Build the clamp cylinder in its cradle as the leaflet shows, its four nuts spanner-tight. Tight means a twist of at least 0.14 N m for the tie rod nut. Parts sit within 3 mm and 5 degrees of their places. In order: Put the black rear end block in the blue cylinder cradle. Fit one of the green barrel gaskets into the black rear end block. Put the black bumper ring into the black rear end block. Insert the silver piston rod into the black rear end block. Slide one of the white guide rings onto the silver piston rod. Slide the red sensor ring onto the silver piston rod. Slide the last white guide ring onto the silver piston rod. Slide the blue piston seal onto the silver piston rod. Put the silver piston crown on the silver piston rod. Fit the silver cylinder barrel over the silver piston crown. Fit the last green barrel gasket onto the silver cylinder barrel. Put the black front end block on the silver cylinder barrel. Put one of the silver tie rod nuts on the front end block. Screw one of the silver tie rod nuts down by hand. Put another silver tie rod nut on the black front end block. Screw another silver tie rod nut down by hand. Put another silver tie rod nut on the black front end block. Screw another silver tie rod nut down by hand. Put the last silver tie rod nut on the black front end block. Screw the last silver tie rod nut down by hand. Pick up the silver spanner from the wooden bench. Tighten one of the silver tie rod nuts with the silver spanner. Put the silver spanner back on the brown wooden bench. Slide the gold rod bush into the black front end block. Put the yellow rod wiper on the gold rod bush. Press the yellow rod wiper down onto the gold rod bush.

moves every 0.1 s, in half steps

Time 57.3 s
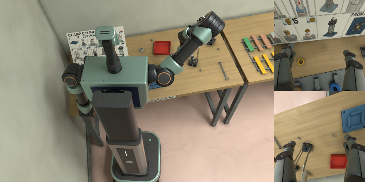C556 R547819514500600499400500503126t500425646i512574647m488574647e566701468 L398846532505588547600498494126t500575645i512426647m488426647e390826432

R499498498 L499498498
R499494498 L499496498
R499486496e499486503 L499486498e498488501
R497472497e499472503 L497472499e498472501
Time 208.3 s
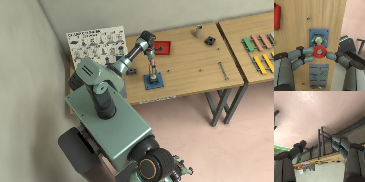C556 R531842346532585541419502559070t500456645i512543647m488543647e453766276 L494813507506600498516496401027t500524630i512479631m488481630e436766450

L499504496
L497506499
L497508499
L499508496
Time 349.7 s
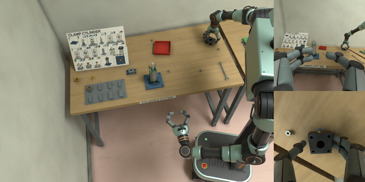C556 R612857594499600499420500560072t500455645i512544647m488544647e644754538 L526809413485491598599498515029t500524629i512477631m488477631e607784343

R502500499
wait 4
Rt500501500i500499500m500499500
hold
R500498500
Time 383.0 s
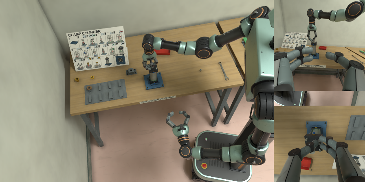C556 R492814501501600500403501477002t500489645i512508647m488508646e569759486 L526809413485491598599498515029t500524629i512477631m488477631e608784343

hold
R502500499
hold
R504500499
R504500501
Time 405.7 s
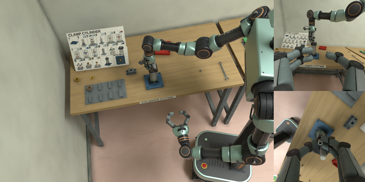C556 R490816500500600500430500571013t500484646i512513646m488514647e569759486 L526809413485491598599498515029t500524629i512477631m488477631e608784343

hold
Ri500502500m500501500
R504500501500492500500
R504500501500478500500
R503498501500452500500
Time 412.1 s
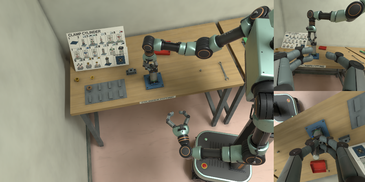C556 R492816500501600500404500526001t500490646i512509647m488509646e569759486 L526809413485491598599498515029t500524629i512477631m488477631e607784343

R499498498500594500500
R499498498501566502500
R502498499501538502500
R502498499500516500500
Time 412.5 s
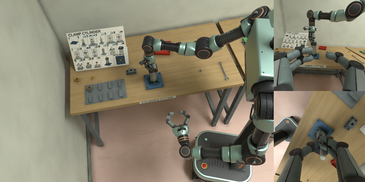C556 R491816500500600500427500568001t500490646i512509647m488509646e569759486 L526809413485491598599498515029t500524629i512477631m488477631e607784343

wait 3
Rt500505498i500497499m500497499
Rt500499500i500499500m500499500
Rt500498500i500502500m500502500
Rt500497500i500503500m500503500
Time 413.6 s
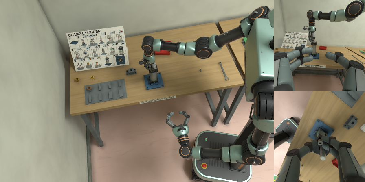C556 R490816500500600500430500571015t500484646i512515647m488516647e569758486 L526809413485491598599498515029t500524629i512477631m488477631e608784343

Ri500501500
hold
R504498501500492500500
R503498501500478500500
R503498501500452500500
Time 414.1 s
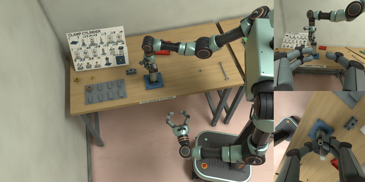C556 R491817500501600500425500566015t500484646i512515647m488515647e569758486 L526809413485491598599498515029t500524629i512477631m488477631e608784343

R503498503498420501500
R505498502498402501500
R505498502501396502500
R503498503501408502500
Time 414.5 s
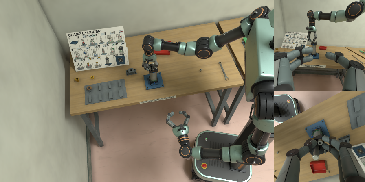C556 R492816500500600500400500508015t500484646i512515647m488515647e570759486 L526809413485491598599498515029t500524629i512477631m488477631e608784343

R503498501500434500500
R503496501500464500500
R502498499500484500500
hold
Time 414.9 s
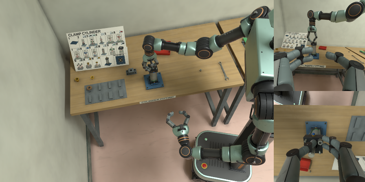C556 R492817501500600500403500475015t500484646i512515647m488515647e570759486 L526809413485491598599498515029t500524629i512477631m488477631e608784343

hold
Rt500506500i500494500m500495500
hold
Rt500506500i500494500m500495500
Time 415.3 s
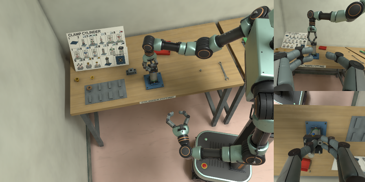C556 R492817501500600500403500474008t500487646i512512647m488512647e570759486 L526809413485491598599498515029t500524629i512477631m488477631e608784343

Rt500501500i500494500m500495500
Rt500501499i500494500m500495500
Rt500504498i500498499m500499499
Rt500508497i500497498m500498498
Rt500511496i500496497m500496497
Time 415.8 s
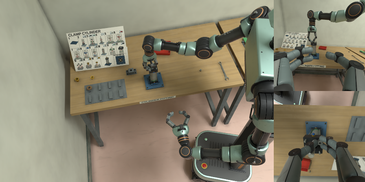C556 R492817501500600500403500475003t500489646i512508647m488510646e570759486 L526809413485491598599498515029t500524629i512477631m488477631e608784343

R504496501500508500500t500511495i500495497m500494497
R502496499500524500500t500510496
R501496497500550500500i500494498
R499496498500578500500i500494498
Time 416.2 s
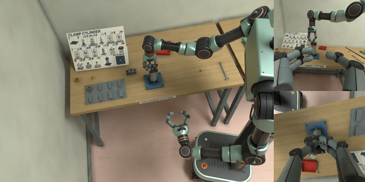C556 R492817500501600500400501500002t500490646i512508646m488510646e570759486 L526809413485491598599498515029t500524629i512477631m488477631e608784343

R499496498500596500500
R499496498501604502500
R500496500501590502500
R500498500500566500500
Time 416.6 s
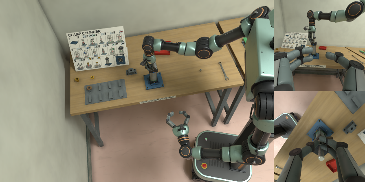C556 R491817500500600500422500563002t500490646i512507646m488509646e569759486 L526809413485491598599498515029t500524629i512477631m488477631e608784343

R501498502500538500500t500505498i500497499m500497499
Rt500501500i500501500m500500501
R503498501t500498500i500502500m500502500
Rt500497500i500503500m500503500
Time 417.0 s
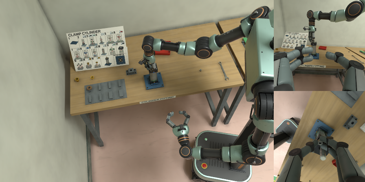C556 R490816500500600500430500571005t500487646i512509647m488510646e569758486 L526809413485491598599498515029t500524629i512477631m488477631e607784343

Rt500497499i500504500m500504499
Rt500496499i500506500m500505500
Rm500503500
Rt500498500
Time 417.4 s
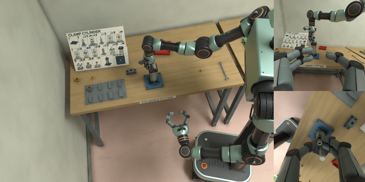C556 R490817500500600500430500571014t500484645i512514646m488515646e569758486 L526809413485491598599498515029t500524629i512477631m488477631e607784343

R504498501500492500500
R504498501500478500500
R504496501500452500500t500501500
R504498501500422500500
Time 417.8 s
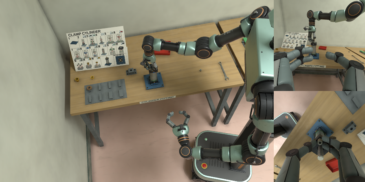C556 R491817500500600500418500557015t500483646i512515647m488515646e569759486 L526809413485491598599498515029t500524629i512477631m488477631e608784343

R504498501500402500500
R505498502500394500500
R505496502500408500500
R504496501500436500500
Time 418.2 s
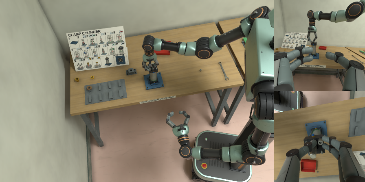C556 R492816501500600500400500492014t500484646i512515647m488515646e570759486 L526809413485491598599498515029t500524629i512477631m488477631e608784343

R502496499500462500500
hold
R502498499500496500500
hold
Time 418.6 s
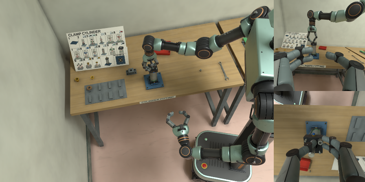C556 R492816501500600500403500474014t500484646i512515647m488515646e570759486 L526809413485491598599498515029t500524629i512477631m488477631e608784343

Rt500505500i500495500m500496500
hold
Rt500505500i500495500
Rt500505500i500495500m500496500
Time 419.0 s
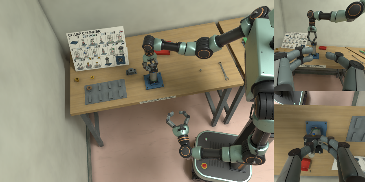C556 R492816501500600500403500474006t500488646i512511647m488512646e570759486 L526809413485491598599498515029t500524629i512477631m488477631e608784343

Rt500500499i500495500m500496501
Ri500494500m500501501
R502498499500508500500t500504498i500498499m500499499
R503498501500524500500t500508498i500497498m500497498
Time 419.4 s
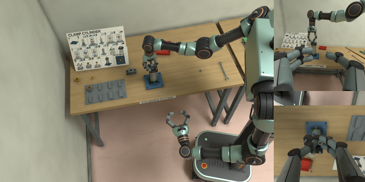C556 R492816501500600500403500477005t500488645i512508647m488511647e570759486 L526809413485491598599498515029t500524629i512477631m488477631e608784343

R503498501500550500500t500509498m500495498
R502498499501578502500i500497498
R501498497501598502500t500508497i500496498m500495498
R501498497500606500500i500494498
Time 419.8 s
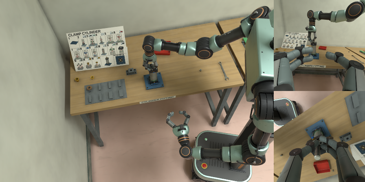C556 R492816500500600500407500536002t500490646i512508647m488510646e570759486 L526809413485491598599498515029t500524629i512477631m488477631e608784343

R500498500500592500500t500509496i500494497m500494497
R500498500500566500500
R501498502500538500500t500504498i500497499m500497499
Rt500500501i500501500m500500501
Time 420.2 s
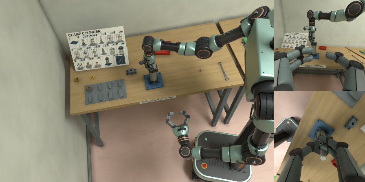C556 R491816500501600500429501571002t500490646i512508646m488510646e569758486 L526809413485491598599498515029t500524629i512477631m488477631e607784343

R501498502501504502500t500498500i500502500m500502500
Rt500498500i500504500m500503500
R503500501500500500500t500497499i500505500m500505500
Rt500496499i500506500m500505500
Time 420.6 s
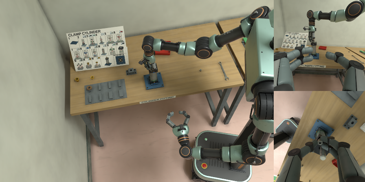C556 R490816500500600500430500571009t500486646i512512646m488514647e569759486 L526809413485491598599498515029t500524629i512477631m488477631e607784343

Rt500496499m500502500
hold
R504498499500492500500t500499500
R504498499500476500500
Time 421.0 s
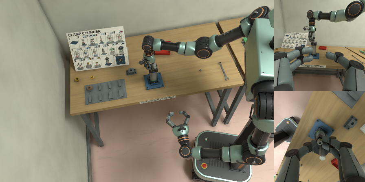C556 R490817500500600500428500570015t500483645i512515646m488515646e569758486 L526809413485491598599498515029t500524629i512477631m488477631e608784343

R504496499500452500500
R504496499500422500500
R503496501500402500500
R503498501500396500500
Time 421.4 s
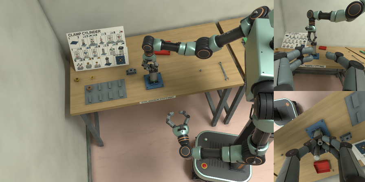C556 R491816500500600500401500517015t500483645i512515646m488515646e569759486 L526809413485491598599498515029t500524629i512477631m488477631e608784343

R503498501500406500500
R504498501500436500500
R503498501500462500500
R503498501
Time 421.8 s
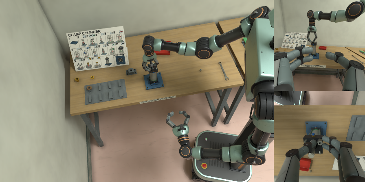C556 R492816501500600500403500476015t500483645i512515646m488515646e569759486 L526809413485491598599498515029t500524629i512477631m488477631e608784343

hold
hold
Rt500505500i500496500m500495500
hold
Rt500505500i500496500
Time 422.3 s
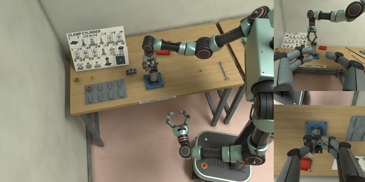C556 R492816501500600500403500475009t500486645i512513646m488512647e569759486 L526809413485491598599498515029t500524629i512477631m488477631e608784343

Rt500501500i500496500m500495500
Rt500499500i500496500m500495500
Ri500496500m500499500
R502498499500508500500i500495500m500501499
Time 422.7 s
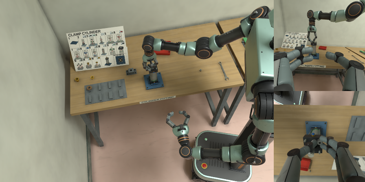C556 R492816501500600500403500475006t500486646i512509647m488509647e569759486 L526809413485491598599498515029t500524629i512477631m488477631e608784343

R504498499500522500500i500495500
R504498499500548500500t500504499i500499500m500496499
R504498499500578500500t500507497i500498498m500493498
R502498499500598500500t500507497i500498498
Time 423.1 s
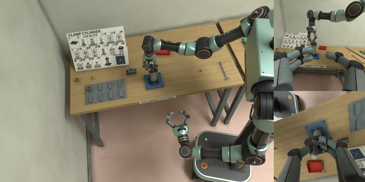C556 R491816500501600500402501518004t500487645i512507646m488509647e569759486 L526809413485491598599498515029t500524629i512477631m488477631e608784343

R502498499501606502500i500497498m500493498
R502498499501590502500t500506498i500496498m500493498
R502498499500568500500t500507497m500492497
R502498499498538501500t500506498m500493498
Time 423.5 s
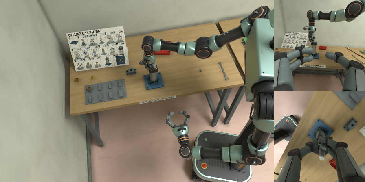C556 R490816500501600500427500569002t500488645i512506645m488508647e569758486 L526809413485491598599498515029t500524629i512477631m488477631e608784343

R504498499500516500500t500505498i500498499m500494498
hold
R504498499500500500500
hold
Rt500503499i500499500m500497499
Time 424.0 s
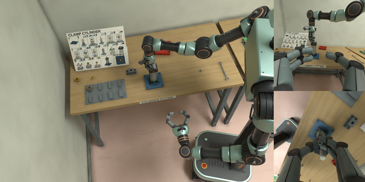C556 R490816500500600500430500571003t500488645i512506646m488509647e569758486 L526809413485491598599498515029t500524629i512477631m488477631e608784343

Rt500499500i500499500m500499500
Rt500498500i500502500m500502500
Rt500497500i500503500m500503500
Rt500496500i500504500m500504500
Rt500498500m500503500
Rt500500499i500503500m500502500
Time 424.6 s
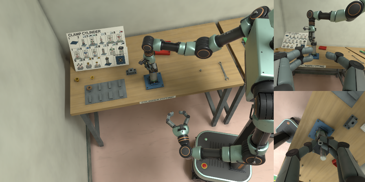C556 R490817500500600500430500571010t500484645i512509646m488512647e569758486 L526809413485491598599498515029t500524629i512477631m488477631e608784343

Rt500501500
R503498501500492500500
R503496501500476500500
R503496501500452500500i500502500m500502500
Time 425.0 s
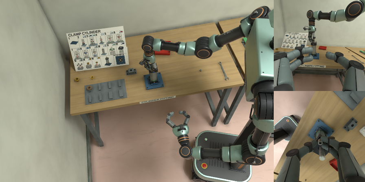C556 R490816500501600500424500566011t500485645i512511646m488513647e569758486 L526809413485491598599498515029t500524629i512477631m488477631e608784343

R503498501500422500500i500503500
R504498501500402500500
R505498502500396500500t500499500i500502501
R505498502498410501500
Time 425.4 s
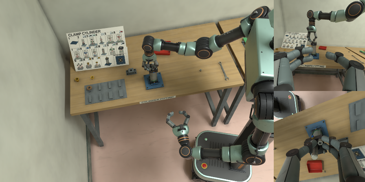C556 R492816500501600500400501499014t500484645i512514646m488515647e569759486 L526809413485491598599498515029t500524629i512477631m488477631e608784343

R503498501498432501500
R503498501500462500500m500500499
hold
hold
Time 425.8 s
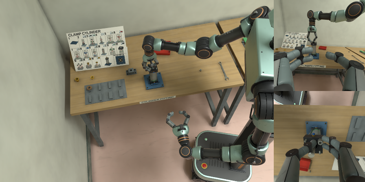C556 R492817501501600500403501475014t500484645i512515647m488515646e569759486 L526809413485491598599498515029t500524629i512477631m488477631e608784343

hold
Rt500504500i500495500m500496500
hold
Rt500504500i500495500m500496500
Rt500505500i500495500m500496500
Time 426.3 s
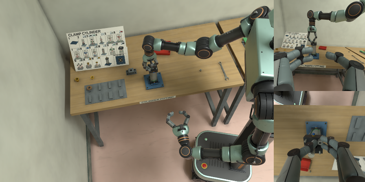C556 R492816501501600500403501475007t500487645i512510647m488511646e569759486 L526809413485491598599498515029t500524629i512477631m488477631e608784343

Rt500502500i500495500m500496500
Rt500499500i500494500m500495500
R502498499501508502500t500503499i500498499m500498499
R502498499500522500500t500507497i500497498m500497498
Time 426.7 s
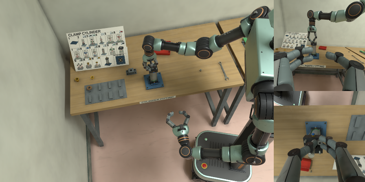C556 R492816501500600500402500479004t500487646i512507647m488509647e570759486 L526809413485491598599498515029t500524629i512477631m488477631e608784343

R504498499500548500500t500511496i500496497m500495497
R503498497500578500500
R501498497500598500500i500495498m500494498
R499496498500604500500
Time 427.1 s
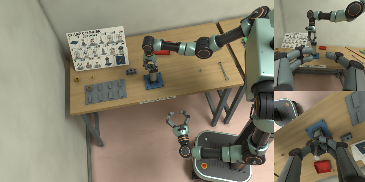C556 R491817500501600500407501536002t500490645i512507646m488510646e569759486 L526809413485491598599498515029t500524629i512477631m488477631e608784343

R499496498501590502500
R502496499501566502500m500493497
R502496499500540500500t500504498i500498499m500497499
Rt500500499i500501500m500500499
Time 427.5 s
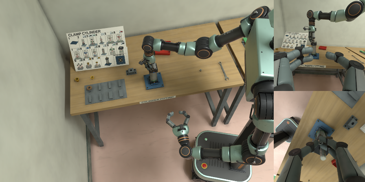C556 R490816500501600500430500571002t500489645i512507646m488510647e569759486 L526809413485491598599498515029t500524629i512477631m488477631e608784343

Rt500498500i500502500m500502500
Rt500498500i500503500m500503500
Rt500497500i500504500m500504500
Rt500497500i500504500m500504500
hold
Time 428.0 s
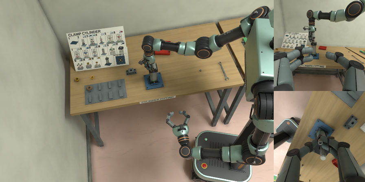C556 R490816500500600500430500571010t500486645i512511646m488514646e569758486 L526809413485491598599498515029t500524629i512477631m488477631e608784343

Ri500504500m500501500
R503500501500492500500
R504500501500478500500
R504500501500452500500
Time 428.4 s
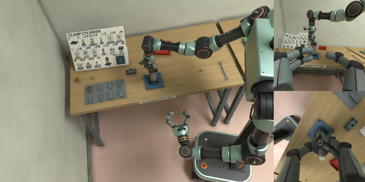C556 R491817500501600500422501563014t500484645i512514646m488515646e569758486 L526809413485491598599498515029t500524629i512477631m488477631e608784343

R504498501500420500500
R503498501500400500500
R503498503500394500500
R503498503498410501500
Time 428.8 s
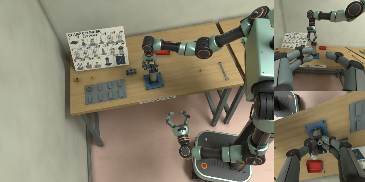C556 R492817500501600500400501498014t500484645i512515646m488515646e569759486 L526809413485491598599498515029t500524629i512477631m488477631e608784343

R503498501498436501500
R503498501500462500500
hold
hold
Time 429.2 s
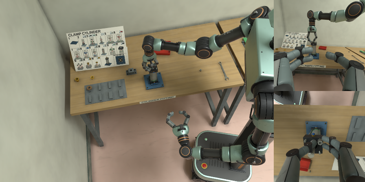C556 R492817501501600500403501475014t500484645i512515646m488515646e569759486 L526809413485491598599498515029t500524629i512477631m488477631e608784343

hold
Rt500505500i500496500m500495500
hold
Rt500505500i500496500
Rt500500499i500495500m500495500
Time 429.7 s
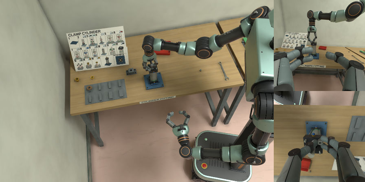C556 R492817501501600500403501475006t500488646i512511646m488511647e569759486 L526809413485491598599498515029t500524629i512477631m488477631e608784343

Ri500495500m500495500
Rt500499500i500495500m500498500
R504498499500508500500i500495500m500501500
R504498499500522500500t500504499i500499499m500498499
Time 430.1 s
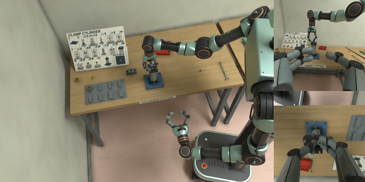C556 R492817501501600500402501479005t500486646i512507647m488510647e569759486 L526809413485491598599498515029t500524629i512477631m488477631e608784343

R504498499500548500500t500508497i500497498m500495498
R504498499501578502500t500510496i500496497m500492497
R502498499501598502500t500508497
R501496497500606500500
